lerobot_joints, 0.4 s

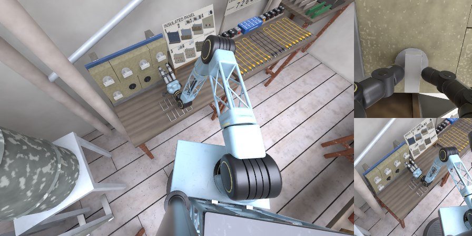R joints -12 82 15 101 -27 -88 -15, 748 415 120, 75 66 4, -3 -3 100, 22, tips 0 -24 174, 30 96 175, 0 22 176, -30 95 176. Torso joints 637. Base. Camera 0 212 1015, 41 6 -91, 14 -99 0
{"j1.pos": -11.6, "j2.pos": 81.9, "j3.pos": 15.1, "j4.pos": 101.1, "j5.pos": -27.3, "j6.pos": -87.9, "j7.pos": -14.6, "grip.pos": 15, "thumb_x.pos": 0.0, "thumb_y.pos": -23.8, "thumb_z.pos": 174.2, "index_x.pos": 30.3, "index_y.pos": 95.5, "index_z.pos": 175.4, "middle_x.pos": 0.0, "middle_y.pos": 21.8, "middle_z.pos": 176.3, "ring_x.pos": -30.3, "ring_y.pos": 94.9, "ring_z.pos": 176.2, "t1.pos": 636.7, "forward.pos": 0.0, "left.pos": 0.0, "turn_left.pos": 0.0}

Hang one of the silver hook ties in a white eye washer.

{"j1.pos": -11.4, "j2.pos": 81.9, "j3.pos": 15.0, "j4.pos": 101.6, "j5.pos": -27.4, "j6.pos": -88.4, "j7.pos": -14.7, "grip.pos": 20, "thumb_x.pos": 0.0, "thumb_y.pos": -29.2, "thumb_z.pos": 175.3, "index_x.pos": 30.3, "index_y.pos": 110.9, "index_z.pos": 167.0, "middle_x.pos": 0.0, "middle_y.pos": 27.0, "middle_z.pos": 177.3, "ring_x.pos": -30.3, "ring_y.pos": 111.3, "ring_z.pos": 167.2, "t1.pos": 636.8, "forward.pos": -0.1, "left.pos": 0.0, "turn_left.pos": 0.0}
